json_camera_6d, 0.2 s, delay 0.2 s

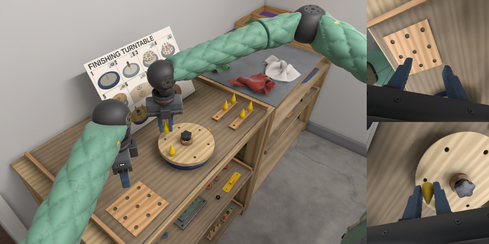R -59 20 945, 1 74 67, 99 -10 9, 21. L -164 146 777, 0 75 66, -28 -64 72, 55. Camera 761, 0 -74 -67
{"right": {"position": [-0.059, 0.020, 0.945], "rotation": [-0.131, -0.662, 0.738, 0.991, -0.096, 0.090], "gripper": 0.021}, "left": {"position": [-0.164, 0.146, 0.777], "rotation": [-0.959, 0.185, -0.214, -0.283, -0.638, 0.716], "gripper": 0.055}}

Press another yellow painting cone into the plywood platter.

{"right": {"position": [-0.064, 0.028, 0.951], "rotation": [-0.132, -0.663, 0.737, 0.991, -0.092, 0.095], "gripper": 0.000}, "left": {"position": [-0.163, 0.145, 0.777], "rotation": [-0.959, 0.185, -0.213, -0.282, -0.638, 0.716], "gripper": 0.055}}
